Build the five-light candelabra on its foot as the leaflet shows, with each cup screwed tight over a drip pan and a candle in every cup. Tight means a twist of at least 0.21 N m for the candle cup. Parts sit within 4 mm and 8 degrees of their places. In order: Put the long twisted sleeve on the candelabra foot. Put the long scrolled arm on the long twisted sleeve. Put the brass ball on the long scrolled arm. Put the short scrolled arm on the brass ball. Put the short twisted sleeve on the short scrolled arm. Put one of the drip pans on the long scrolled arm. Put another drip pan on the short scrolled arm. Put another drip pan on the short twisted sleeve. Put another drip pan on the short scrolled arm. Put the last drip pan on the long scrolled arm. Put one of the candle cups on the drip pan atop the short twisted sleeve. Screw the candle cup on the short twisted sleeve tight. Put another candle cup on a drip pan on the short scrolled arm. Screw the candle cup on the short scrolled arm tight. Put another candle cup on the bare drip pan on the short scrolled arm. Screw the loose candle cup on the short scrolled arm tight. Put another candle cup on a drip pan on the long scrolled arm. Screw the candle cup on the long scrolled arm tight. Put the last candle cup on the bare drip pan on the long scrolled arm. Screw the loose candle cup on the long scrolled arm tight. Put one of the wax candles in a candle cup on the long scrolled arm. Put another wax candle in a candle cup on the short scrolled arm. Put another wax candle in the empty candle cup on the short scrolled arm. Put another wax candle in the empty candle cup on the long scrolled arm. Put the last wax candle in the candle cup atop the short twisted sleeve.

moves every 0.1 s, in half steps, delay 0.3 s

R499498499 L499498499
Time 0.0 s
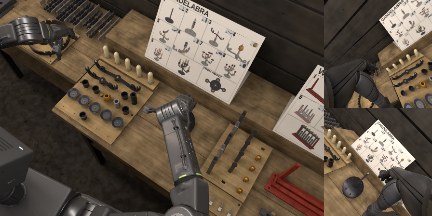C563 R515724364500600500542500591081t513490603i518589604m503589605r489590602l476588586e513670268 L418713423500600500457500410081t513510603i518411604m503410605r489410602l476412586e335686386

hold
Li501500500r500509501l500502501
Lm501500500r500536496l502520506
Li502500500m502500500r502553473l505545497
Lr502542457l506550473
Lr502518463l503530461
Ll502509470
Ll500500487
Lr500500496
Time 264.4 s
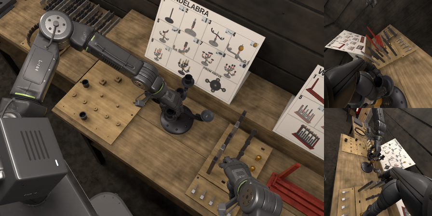C563 R546715306500600501482499598081t513490603i518589604m503589605r489590602l476588586e526664215 L508745375499600502411498546022t514478604i521444605m506444605r492467551l482467546e422677407

L497498500494616498500t499488497i499508498m500507498r500500499e578538473
L497498500496570499500t500499500i500501500m500501500r500500501l500501501
L497498500499508499500t500501500i500499500m501499500
L497498500500442500500t500501500i500499500m500498500
L496498502500398500500t499501500i500498500m500498500e439464521
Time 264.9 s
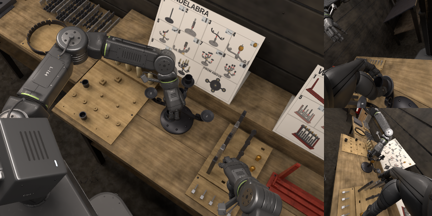C563 R547715306500600500482500598081t513490603i518589604m503589605r489590602l476588586e526664215 L509745375500600500475500597024t515479604i520443605m505443605r492466549l482466544e432690405

L496498502501376499500t500502500i500498500m500498500
L496498499500374497500t499506500i499495500m500495500r500500502l501500501
L497496495498384496500t499505500i499495500r500501502l500500503
L495496493497396497500t499503500r500500502l500500503e498438487
L497498495499396499500i500500499r500500502l500500503e504482496
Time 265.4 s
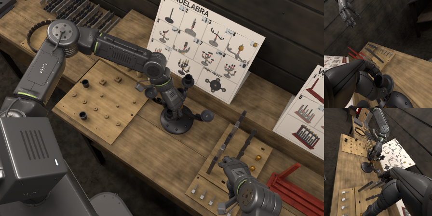C563 R546715306500600500482500598081t513490603i518589604m503589605r489590602l476588586e526665215 L508745376498600502415498552034t514484605i520437606m505438605r492467551l482467546e423680408

L499498499500384497500t499500500i500502500
L501496501501370496500r500500502
L501494501502364494500l500500501e569504476
L503496497504362496500t500495500i500505500m500505500r500499502e598476453
L501498496504362498500i500506500e616440424
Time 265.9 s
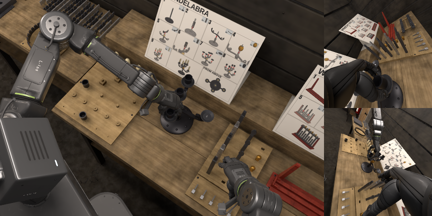C563 R547715306500600500482500598081t513490603i518589604m503589605r489590602l476588586e526664215 L508745376498600500402498479037t513485605i520436606m505436605r492467554l482467549e424675406

L500496497504386498500t500495500i500506500m500506500r500500501e603432417
L497496500504430498500t500496500i500504500m500505500
L496496502t500499500m500501500
Lt501488497i499506498m500506497r500500499l501500499
Lt502477492i498511496m500511495r500500497l501500498
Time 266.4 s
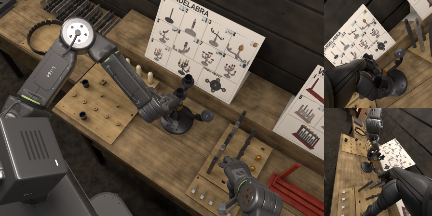C563 R547716305499600500482499598081t513490603i518589604m503589605r489590602l476588586e526664215 L509745375501600500457500410026t513481605i520443606m505442606r492466556l482467550e443666394

Lt502475491i498512496m500511495
L496498502501524501500t502471489i498514496m499513495r500500497l501500498e489486501
L496498502500570503500t502471488i498514495m499513494l501500498
L496498502499610501500t502469487i498516494m499515494r500500498e421514553
L495498503499630501500t502471489i499515495m500514495r500500498l500500498e403534567
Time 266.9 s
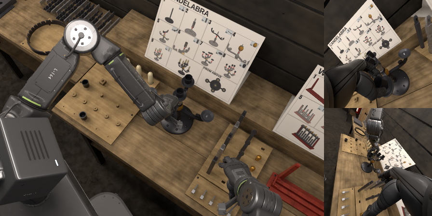C563 R547715306499600500482499598081t513490603i518589604m503589605r489590602l476588586e526664215 L509745375500600500455501410022t514479604i519445605m505443605r492466553l483467548e444664393

L495498503499634499500t501474490i499514495m500513495r500500498l500500498e400546564
L495500503499632499500t500475491i498512496m500511496r500500498
L496500502499626499500t499478493i498510497m500510497r500499498l500499498
L497498503500612497500t499480494m500509497e471518514
L499498504498602496500t499481494e477560523
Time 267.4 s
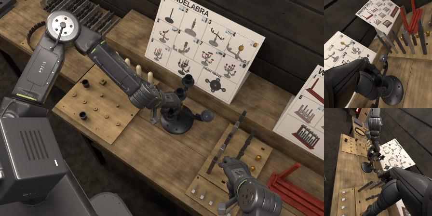C563 R547715306499600500482500598081t513490603i518589604m503589605r489590602l476588586e526664215 L508745375498600500402498480022t515479604i520445605m505444605r492467550l483467545e426669404

L500500506498602496500t499482494i498510497r499499499l500499499e487598526
L500500506497614497500t498481494i498509498
L499500504496624499500t497482494m500508497
L500500503496634499500t497481494i499511497m500509497r500499499l500499500e563566483
L499500501496620499500t498488497i499507498m500506498
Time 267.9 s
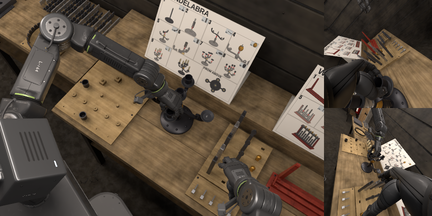C563 R546715306500600501482499598081t513490603i518589604m503589605r489590602l476588586e526664215 L508745375498600502419498558022t515479604i520444605m505444605r491465548l482466543e422681408

L500498500496576499500t500498500i500502500m500501500r500500501l500501500
L499498501497514500500t500501500i499499500m500499500r500501501l500501500e514498494
L499500501500448500500t499502500i499499500
L496500502500400500500t499502500i499498500m500498500
L494498500501378499500t500502500i500498500m500498500e437440517
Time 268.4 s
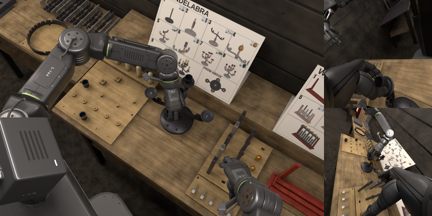C563 R547716306500600500482500598081t513490603i518589604m503589605r489590602l476588586e526664215 L509745375499600500474500597025t516480605i521442606m505443605r492465548l482466543e432690405

L496496499500374497500t499505500i500495499m500494500r500500502l501500501
L497496497500384497500t498504500i500495499r500500503l501501502
L497496495498396496500i500497499m500497500l501501505e498428485
L497496495500396497500r500501505e504476493
L498496496500386497500t499500500i500501500
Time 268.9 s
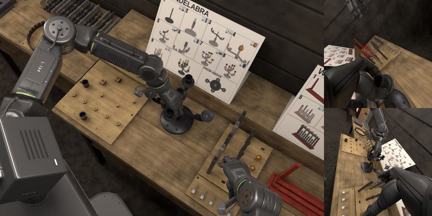C563 R546715306500600500482500598081t513490603i518589604m503589605r489590602l476588586e526664215 L508745376498600501411497546035t514485605i520436605m505437605r492466550l482466544e422676407

L500496500501372496500m501500500r500500503
L501494501502366494500l500500501e565504478
L501496499504362496500t500495500i500504500m500505500r500500501l500500502e591482458
L503496497504364498500i500504500e611452430
L500498497506384500500t500495500i500504500m500505500e603438420
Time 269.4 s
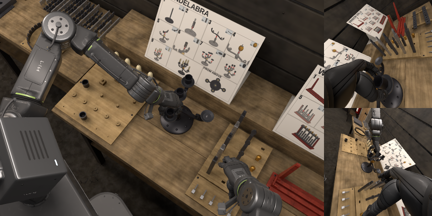C563 R546715306500600500482500598081t513490603i518589604m503589605r489590602l476588586e526664215 L508745376498600499408498461037t513485605i520436605m505436605r492466555l482467548e427674405

L499496499506428500500t499500500i500504500m500505500e567446436
L496496502503490500500t500501500i500504500m500505500
L495498503501556501500i500504501m500501500e465482515
L493500502499604501500t501493499i499501500m500503499e427520553
L494498500499628501500t501481495i499505498m500508496r500500498l500500498
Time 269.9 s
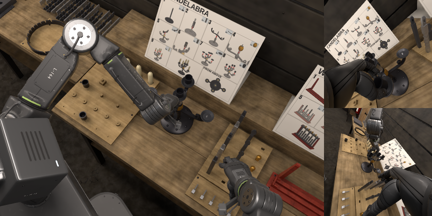C563 R547716305499600500482499598081t513490603i518589604m503589605r489590602l476588586e526664215 L509745375500600500454500411027t512482605i520443605m505443606r492466555l482467550e443664393

L494498500500634500500t502472490i498511495m500513494e406544561
L496498499499630499500t502469488i498515495m499516493r500500497
L497498500499624499500t501471488l501500498e449518524
L497498503497612497500t501472489r500500498e467528519
L500496503497604497500r500500498l501500498
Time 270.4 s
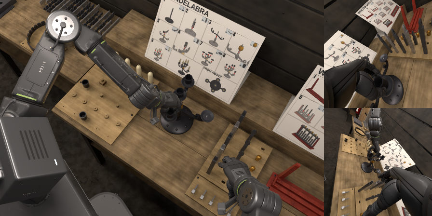C563 R547715306500600500482500598081t513490603i518589604m503589605r489590602l476588586e526664215 L508745375498600500402498479022t514478604i520444605m505444605r492466553l482467548e427669404

L500498503497604497500t500475490i499514495m501515493r500500498l500500498
L500498503497614497500t499476491i499513496m501513494r500500498
L499498501496624499500t498478492i499511496m501512495r500500498l500500498
L499498501494632498500i498511497r500499498e567570485
L497498500493622499500t498486496i498507498m500508497
